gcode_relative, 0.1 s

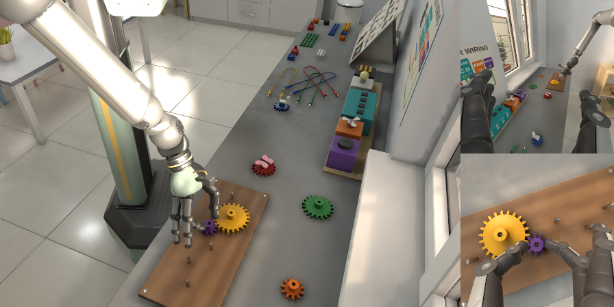R 277 -587 52, 38 -31 -87, -60 -80 3, 24, tips 0 -23 145, 23 85 142, 0 19 147, -23 84 142. L 483 120 412, 3 -100 -7, -99 -2 -12, 126, tips 0 76 145, 23 -74 147, 0 -74 147, -23 -74 147. Camera 349 -1119 714, -3 76 -65, 100 4 0

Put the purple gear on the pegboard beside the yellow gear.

T1 G91 G1 X14.5 Y5.3 Z10.3 A0.0 B0.0 C0.0 S45.9
T1 M100 (index) 0.0 1.5 -1.5
T1 M100 (middle) 0.0 1.1 0.1
T1 M100 (ring) 0.0 2.6 -1.8
T2 G91 G1 X-0.5 Y0.2 Z0.2
